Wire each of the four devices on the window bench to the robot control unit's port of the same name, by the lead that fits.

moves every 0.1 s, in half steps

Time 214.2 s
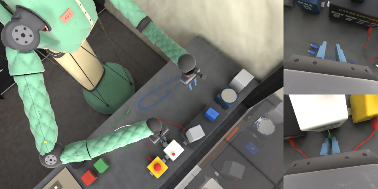C571 R505824285524594475427500431009e372748265 L549798359523593473427498431029e477798473

R507496493
R508496491
R506496494
hold
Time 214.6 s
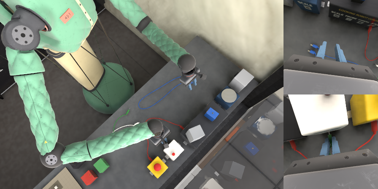C571 R507824283524594475427501431009e373748265 L549798359523593473427498431029e477798473

hold
hold
R504496496
R508496491
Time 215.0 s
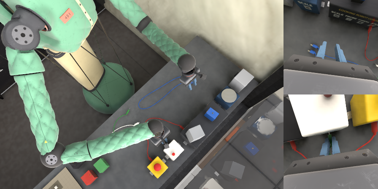C571 R507824282524594475427501431009e373748265 L549798359523593473427498431029e477798473

R510496490
R508496491
R508496491
hold
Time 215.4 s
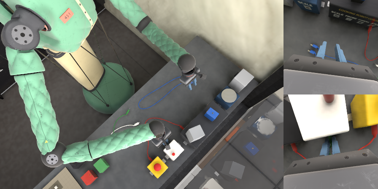C571 R508824281524594476427501431009e374748265 L549798359523593473427498431029e477798473

hold
hold
R499496501
R496496504
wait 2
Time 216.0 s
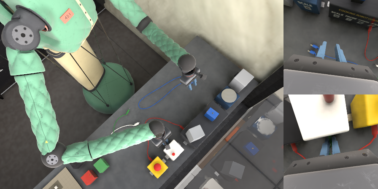C571 R508824281525594475427501431009e374748265 L550798359523593473427498431029e477798473

hold
R497496506499500501517 L503502514503488503505
L507508524506474506500
L510516532507462507500
